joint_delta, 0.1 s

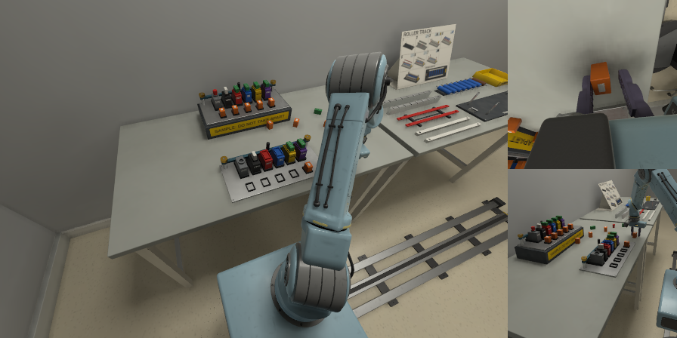R joints 32 42 -25 98 10 52 15, 416 -402 26, 1 -1 -100, -99 13 -1, 35. Torso joints 453. Base. Head -20 50. Camera 12 158 616, 60 -23 -77, -35 -94 0

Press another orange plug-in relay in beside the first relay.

R500500500500500500500465
